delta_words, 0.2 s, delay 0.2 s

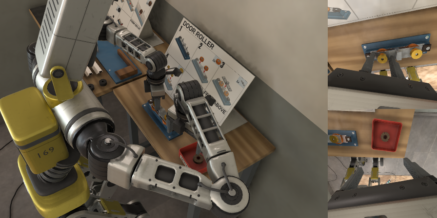R 76 807 598, -1 100 -1, 73 0 -68, 110. L -17 908 850, 0 100 0, 17 0 -99, 39. Base. Camera 970, 1 74 67, 100 -1 0

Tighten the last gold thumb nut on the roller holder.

L right 0 cw 1 close 39
